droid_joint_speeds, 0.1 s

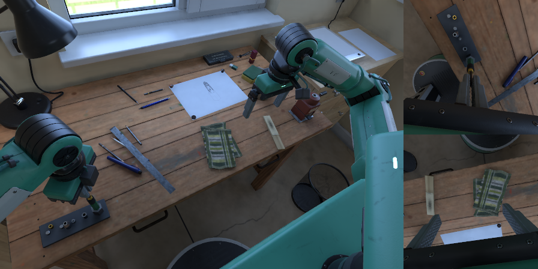R joints 85 52 -57 124 -76 115 -105, 441 -238 229, 0 0 -100, 0 100 0, 110. L joints 83 63 -68 129 97 -104 -59, 435 278 157, 1 0 -100, 82 -58 1, 5. Torso joints 482. Base. Camera 158 205 699, 46 -39 -80, -48 -87 14

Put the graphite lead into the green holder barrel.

[0.00, 0.00, 0.00, 0.00, 0.00, 0.00, 0.00, 0.00, -0.03, 0.03, -0.01, 0.03, -0.03, 0.03, -0.01, 0.94, 0.000, 0.000, 0.000, 0.00]
